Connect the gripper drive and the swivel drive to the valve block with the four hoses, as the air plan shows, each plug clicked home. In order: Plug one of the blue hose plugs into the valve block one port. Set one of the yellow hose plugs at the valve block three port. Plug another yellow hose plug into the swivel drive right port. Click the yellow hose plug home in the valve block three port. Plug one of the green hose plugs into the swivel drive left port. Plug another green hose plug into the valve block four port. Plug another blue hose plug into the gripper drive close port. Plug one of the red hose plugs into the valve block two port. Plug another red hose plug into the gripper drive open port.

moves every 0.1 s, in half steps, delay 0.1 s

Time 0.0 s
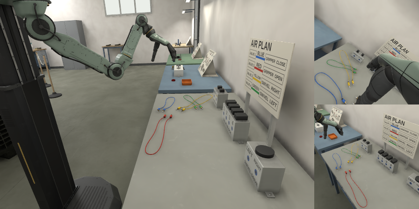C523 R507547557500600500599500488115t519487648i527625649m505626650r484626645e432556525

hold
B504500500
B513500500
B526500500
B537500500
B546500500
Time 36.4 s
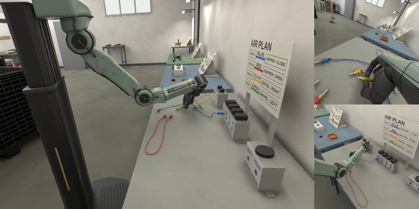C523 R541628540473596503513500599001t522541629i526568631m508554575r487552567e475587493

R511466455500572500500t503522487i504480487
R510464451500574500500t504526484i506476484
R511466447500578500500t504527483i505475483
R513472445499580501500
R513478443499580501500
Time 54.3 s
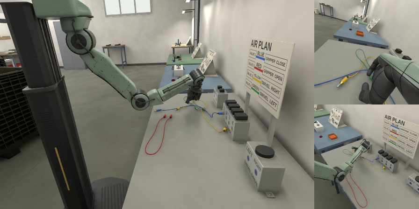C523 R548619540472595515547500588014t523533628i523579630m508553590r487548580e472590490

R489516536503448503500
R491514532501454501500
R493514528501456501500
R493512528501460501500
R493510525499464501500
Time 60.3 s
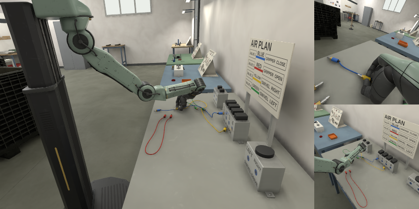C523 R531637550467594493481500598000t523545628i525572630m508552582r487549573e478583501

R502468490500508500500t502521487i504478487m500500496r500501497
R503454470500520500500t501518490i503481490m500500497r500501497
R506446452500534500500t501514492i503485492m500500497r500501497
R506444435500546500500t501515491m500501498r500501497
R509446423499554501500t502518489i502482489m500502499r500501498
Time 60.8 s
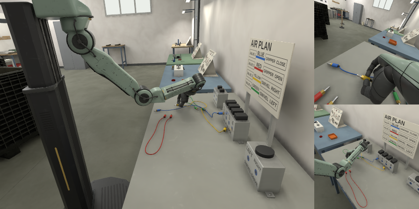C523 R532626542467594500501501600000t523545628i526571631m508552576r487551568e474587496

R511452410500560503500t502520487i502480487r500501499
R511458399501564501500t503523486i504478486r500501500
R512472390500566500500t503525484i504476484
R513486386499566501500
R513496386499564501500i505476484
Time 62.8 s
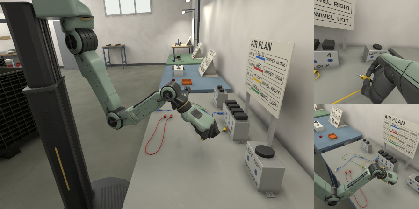C523 R548614420526594522562502422000t523545628i524571631m508554575r486552567e445604463

R513504389497564500500
R513506392497566500500
R513512394496568501500
R516520397496566501500
R526528415496554501500
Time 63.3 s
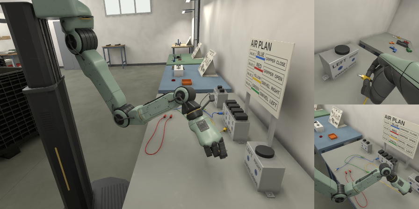C523 R551616393533594505511502401000t523545628i524571631m508554575r486552567e454599457

R535532434496542501500
R542532460497526500500
R542526481497512500500
R527516494
hold
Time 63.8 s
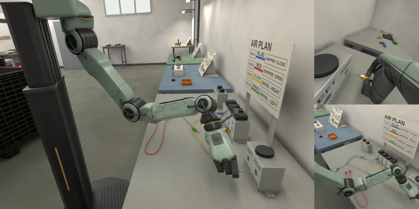C523 R561624379533594495483500401000t523545628i524571631m508554575r486552567e467589451

Rt503523485i505477485
Rt503519488i504480488m500500499
Rt502516491i503484491m500501498r500501498
Rt501511493i502488493
Rt501511494i502488494r499500500
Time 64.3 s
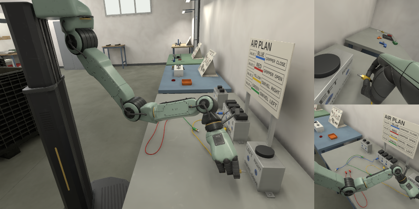C523 R561625379533594494483500401000t523545628i524571631m508555574r486553566e468588451

R500500500m500499501r500500501
hold
hold
R501500499
hold
hold
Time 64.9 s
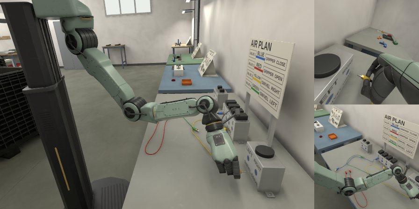C523 R562625379533594494483500401000t523545628i524571631m508554575r486553566e468588451

R510500499t502513493i503487493m500500501r500499501
R520500498500498503500
R526500499501496504500
R523500498501496504500
R520500498
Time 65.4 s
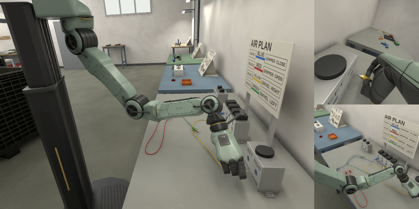C523 R566625379531595495485500401000t524545628i526571631m508554575r486552567e471585450

R516500499t501515492i502485492
R514498501
R513500499i501485491
R511500498t501515491
R511498498
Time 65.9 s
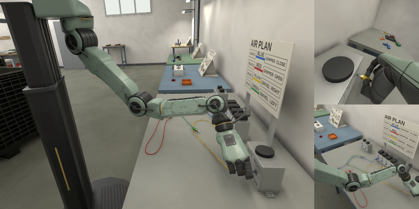C523 R570625378530595496486500401000t523545629i525571631m508554575r486552567e475581449

R510498499
R510498499t503517490i504484490
R513498499t503519489i504481489
R516498499t504521487i501478486
R512496505t506523485i497476483
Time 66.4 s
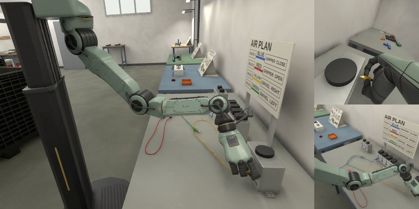C523 R572625378530595496485500401000t520546628i529572632m508554575r486552567e478578448

Rt508524484i503475482
Rt508524484i505475483
R503500500
R501500499
hold
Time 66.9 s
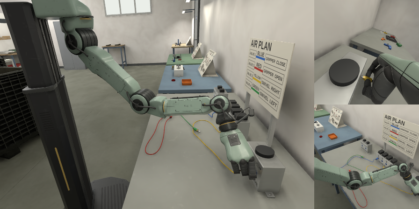C523 R573625378530595496486500401000t520546628i524571631m508554575r486552567e479577448

hold
R506500500500504500500
R508500500500508500500
R510500499500510500500
R511500501500510500500
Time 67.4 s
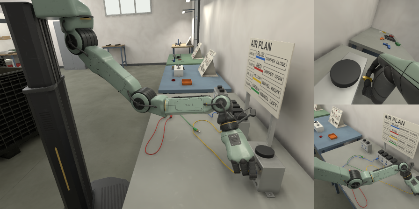C523 R574625378530595494482500402000t520546628i524571631m508554575r486552567e480576448

R513498499500508500500
R514498498500506500500
R517498498500504500500
R519498497500504500500t510524485
R520500495t507524485
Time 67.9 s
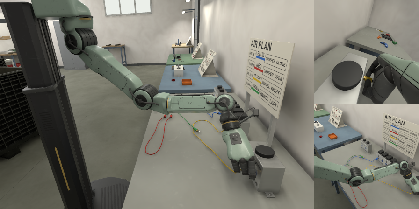C523 R575625378529595493476500403000t519546628i524572631m508554575r486552567e483573448

R520500495
R519498497
R519498497
hold
R516498499
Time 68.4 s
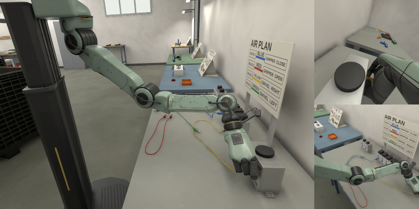C523 R576625378530595492475500403000t518546628i524572631m508554575r486552567e484571448

hold
R511498498
hold
hold
R507498499
R503498500
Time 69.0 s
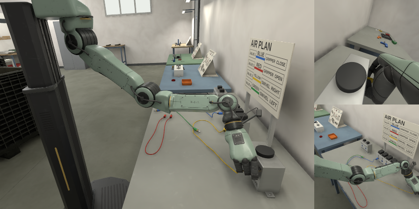C523 R576625378529595492475500403000t518546628i524572631m508554575r486552567e485570447

R497498500500496500500
R494498500
R494498500500498500500
hold
R496498501
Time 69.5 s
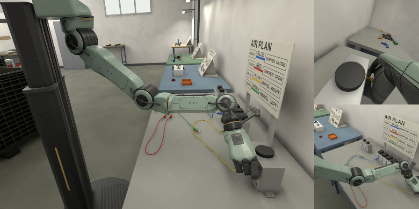C523 R576625378530595493478500403000t519546628i524571631m508554575r486552567e483572448

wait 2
R499498501t503513493i502486493
R500498500t499500500i500499500
R500500500500500500500t500499500i500501500
hold
Rt501499500i500501500
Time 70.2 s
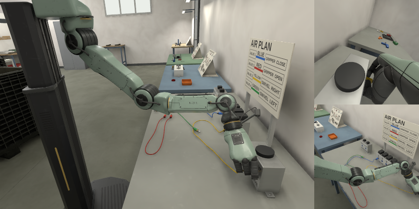C523 R576625378530595493478500403000t518544629i524572632m508554575r486552567e483572448

Ri500501500
R500500500t501495500i500505500m500500501r500500501
Rt502491500i500507499m500499506r500498505
Rt502492500i499504499m500498509r500497508
Rt502496500i500500499m500498509r500497508
Ri500498500m500500507r500499506
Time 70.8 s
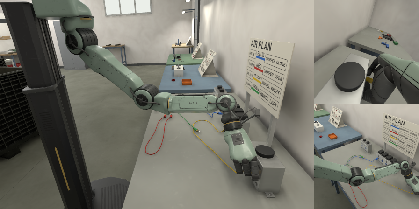C523 R576625378530595493478500403011t521536628i524579631m508553581r487549572e483572448

Rt501501500m500501505r500500504
R500498500t500498500i499502500
R497484500t500494501i499506500
R491468502t500492501i499507500r500500501
R474464504500498500500t500495500
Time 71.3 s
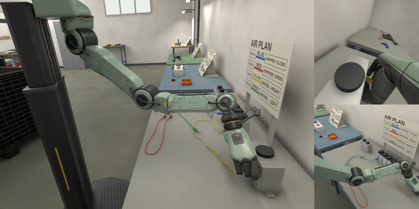C523 R576624378530595493478500403015t522533629i523580631m508553589r487548579e483572448

R457466506499496499500
R452470521499494496500
R456478550499492496500
R467488577500492497500
R487496603500490497500
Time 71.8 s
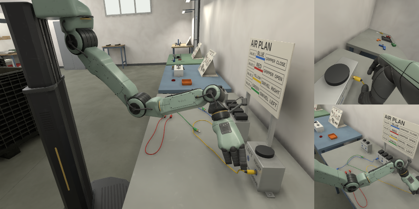C523 R566615384533594494482500402022t522528629i522585631m508553589r487548580e473585452

R500502618499490496500
R504506625500490494500
R504506625500490494500
R506506624500490494500
R506506624502490496500
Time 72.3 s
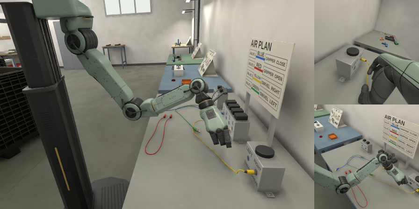C523 R565615415538592496491499400022t522528629i522585631m508553589r487548580e464595467

R506506624502490496500
R506504624502490496500
R504506625500490494500
R510512620500490494500
R521528607502490496500
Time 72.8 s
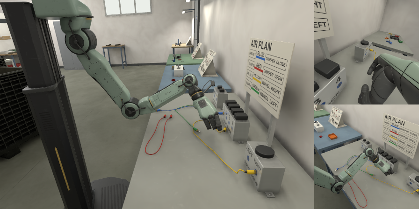C523 R567616453544590499501499400022t522528629i522585631m508553589r487548580e458600483

R530542588503490495500
R535546557502490496500
R528538528502492496500
R514518509
hold
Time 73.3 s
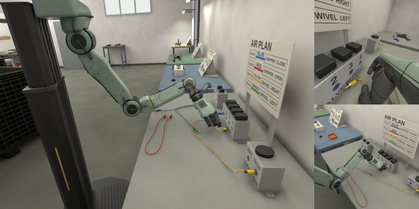C523 R574626470547588503508500400022t522528629i522585631m508553589r487548580e459599487

hold
R500500500
hold
hold
R513508502500502500500
R525516504
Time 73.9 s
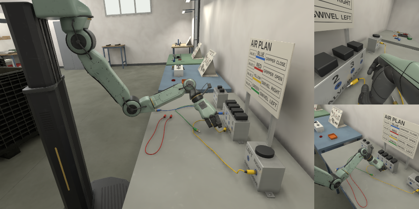C523 R575626470547588504508500400022t522528629i522585631m508553589r487548580e458599487

R534524505500502500500
R535528506500504500500
R522528504
R508526503
R501524501
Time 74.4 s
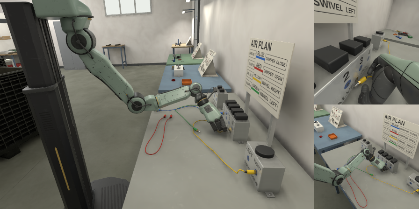C523 R582634471547588503506500400022t522528629i522585631m508553589r487548580e465595489

R501520504
R499512511
R500504518
R496502522
R493500519
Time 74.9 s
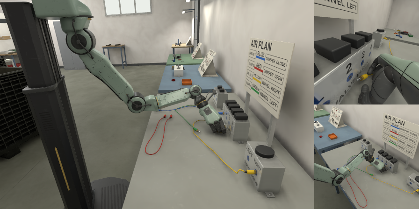C523 R583637474547588503506500400022t522528629i522585631m508553589r487548580e465595489

R492500518500498500500
R495500518499496501500
Ri500500499
R500500503
hold
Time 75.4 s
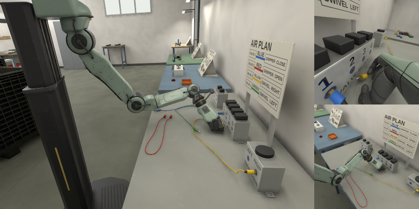C523 R581637478547588503508499400022t522528629i522585630m508553589r487548580e464596491

R500500500
hold
Ri500500501
hold
hold
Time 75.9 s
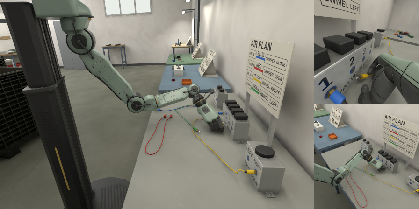C523 R581637478547588503508499400022t522528629i522585630m508553589r487548580e464596491

hold
hold
hold
hold
hold
hold
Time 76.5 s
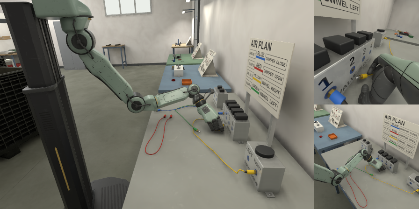C523 R581637478547588503508499400022t522528629i523585630m508553589r487548580e464596491

R493502495
R488502492
R481500490
R478500490
R479500492
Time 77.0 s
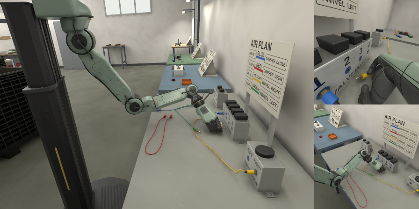C523 R578637477547588503508499400022t522528629i523585630m508553589r487548580e461597490

R478502493
R476502494
R475498496
R480490499i499501500
R484480501
